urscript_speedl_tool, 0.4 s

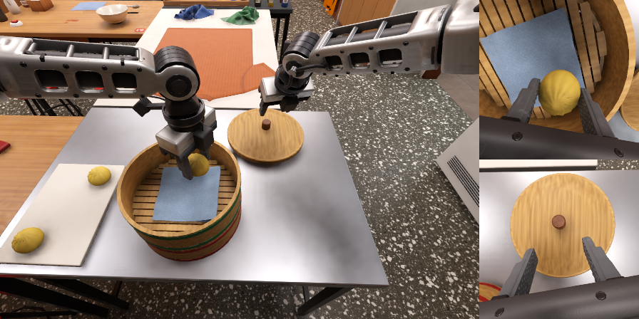R 95 383 495, -9 90 43, 98 -1 22, 60. L -93 385 309, 0 100 0, 51 0 86, 50. Base. Head 2 50. Camera 1323, 0 77 64, 100 0 0

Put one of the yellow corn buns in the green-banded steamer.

speedl(in_tool([0.000, 0.000, 0.000, 0.00, 0.00, 0.00]), a=5) # right
rq_move(115) # right
speedl(in_tool([-0.005, 0.003, 0.084, 0.00, 0.00, 0.00]), a=5) # left
rq_move(142) # left
set_base([0.000, 0.000, 0.000])
set_head([0.00, 0.00])
